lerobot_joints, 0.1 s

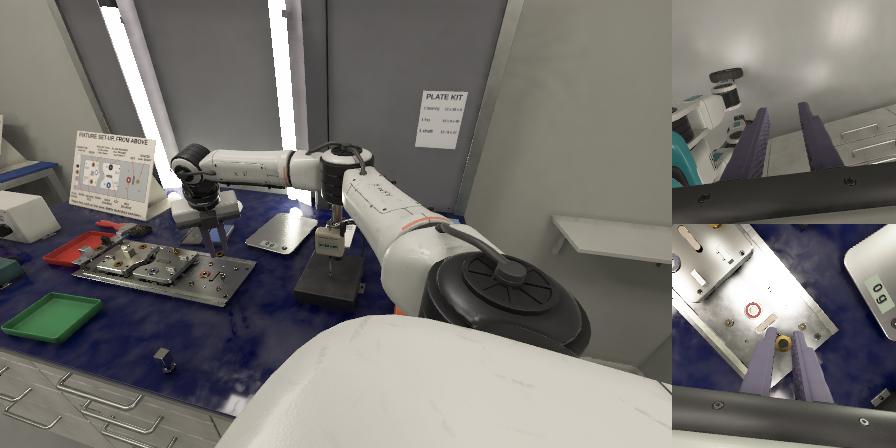R joints 90 56 -91 65 -101 79 53, 590 -504 103, 19 -17 -97, -67 -74 0, 19. L joints 111 61 -93 125 107 -96 154, 351 238 204, 0 0 -100, 100 -3 0, 35. Torso joints 399. Base. Head -69 32. Camera 103 -84 531, 31 -79 -52, -93 -36 0
{"right_j1.pos": 89.5, "right_j2.pos": 55.9, "right_j3.pos": -91.4, "right_j4.pos": 64.9, "right_j5.pos": -101.4, "right_j6.pos": 78.8, "right_j7.pos": 52.5, "right_grip.pos": 15, "left_j1.pos": 110.5, "left_j2.pos": 60.5, "left_j3.pos": -92.6, "left_j4.pos": 125.3, "left_j5.pos": 107.0, "left_j6.pos": -96.4, "left_j7.pos": 154.1, "left_grip.pos": 27, "t1.pos": 399.4, "forward.pos": 0.0, "left.pos": 0.0, "turn_left.pos": 0.0, "pan.pos": -68.7, "tilt.pos": 31.6}

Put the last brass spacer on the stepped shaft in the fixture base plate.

{"right_j1.pos": 86.6, "right_j2.pos": 55.0, "right_j3.pos": -91.7, "right_j4.pos": 64.7, "right_j5.pos": -101.9, "right_j6.pos": 75.7, "right_j7.pos": 53.8, "right_grip.pos": 11, "left_j1.pos": 110.5, "left_j2.pos": 60.6, "left_j3.pos": -92.6, "left_j4.pos": 125.3, "left_j5.pos": 107.0, "left_j6.pos": -96.4, "left_j7.pos": 154.1, "left_grip.pos": 27, "t1.pos": 399.4, "forward.pos": 0.1, "left.pos": 0.0, "turn_left.pos": 0.0, "pan.pos": -68.5, "tilt.pos": 31.6}
